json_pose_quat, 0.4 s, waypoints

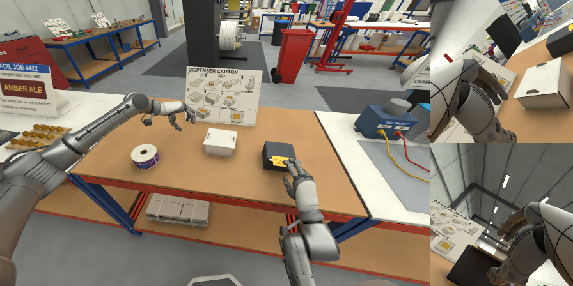R 461 -304 944, 94 -3 -34, 34 -1 94, 57, tips 13 15 134, 25 89 135, 7 88 135, -11 44 71. L 735 60 988, 14 -40 -91, -31 85 -42, 51, tips 11 -5 133, 25 -72 135, 6 -72 136, -10 -56 129. Base. Camera 136 -7 1427, 72 -7 -69, -9 -100 0
{"right": {"position": [0.461, -0.304, 0.944], "rotation": [0.411, 0.588, 0.571, 0.400], "gripper": 0.057, "thumb": [0.013, 0.015, 0.134], "index": [0.025, 0.089, 0.135], "middle": [0.007, 0.088, 0.135], "ring": [-0.011, 0.044, 0.071]}, "left": {"position": [0.735, 0.060, 0.988], "rotation": [0.038, -0.167, 0.962, -0.213], "gripper": 0.051, "thumb": [0.011, -0.005, 0.133], "index": [0.025, -0.072, 0.135], "middle": [0.006, -0.072, 0.136], "ring": [-0.010, -0.056, 0.129]}, "base": [0.000, 0.000, 0.000]}

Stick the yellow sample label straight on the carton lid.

{"right": {"position": [0.478, -0.310, 0.940], "rotation": [0.418, 0.588, 0.563, 0.403], "gripper": 0.034, "thumb": [0.014, 0.025, 0.134], "index": [0.025, 0.076, 0.135], "middle": [0.007, 0.076, 0.135]}, "left": {"thumb": [0.013, -0.004, 0.134], "index": [0.024, -0.072, 0.135]}}
